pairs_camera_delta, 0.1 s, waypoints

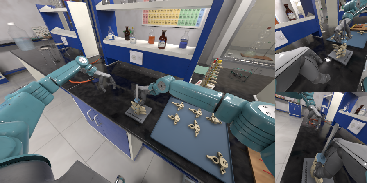R -5 60 557, -37 80 47, -42 -59 69, 19, tips 16 23 107, 17 69 108, 6 45 63. L -190 -18 622, 24 93 26, -85 34 -40, 30, tips 15 -16 124, 15 -78 125, 6 -43 74. Base. Head 23 40. Camera 528, 0 -77 -64

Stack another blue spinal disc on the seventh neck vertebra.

R: position x=+1 y=+23 z=+20 rotation rx=+0.6 ry=+0.4 rz=-0.5 grip=-16 thumb thumb_x=-1 thumb_y=+4 thumb_z=-2 index index_x=+1 index_y=-7 index_z=-2 middle middle_x=+0 middle_y=+0 middle_z=+0 | L: position x=+0 y=+0 z=+0 rotation rx=-0.1 ry=+0.6 rz=+0.3 thumb thumb_x=+0 thumb_y=+1 thumb_z=+0 index index_x=+0 index_y=+0 index_z=+0 middle middle_x=+0 middle_y=+0 middle_z=+0 | base forward=+0 left=+0 turn_left=+0.0 | head pan=-0.1 tilt=+0.2
